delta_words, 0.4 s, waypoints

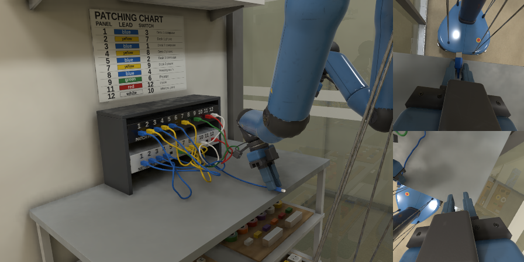R 373 217 1163, -34 92 21, 14 -17 98, 24. L 231 417 940, 31 89 -33, -73 0 -69, 20. Base. Camera 437, -1 24 97, 100 4 0

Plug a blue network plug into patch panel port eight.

R up 1 L down 2 tipaway 0 B500500500
